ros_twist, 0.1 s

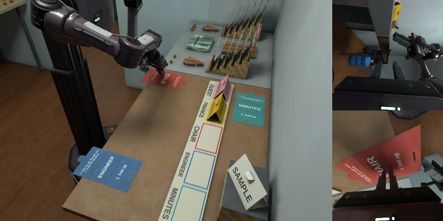R 322 210 30, 14 40 -91, -94 34 0, 9. L 211 253 2, 51 -86 0, 0 0 100, 30. Base. Camera 727 -888 783, -24 71 -66, 94 33 0

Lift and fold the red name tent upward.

right_twist: {linear: {x: 0.000, y: 0.000, z: 0.000}, angular: {x: 0.00, y: 0.00, z: 0.00}}
right_gripper: {position: 0.010}
left_twist: {linear: {x: 0.050, y: 0.015, z: 0.002}, angular: {x: 0.00, y: 0.00, z: 0.00}}
left_gripper: {position: 0.030}
cmd_vel: {linear: {x: 0.000, y: 0.000}, angular: {z: 0.00}}
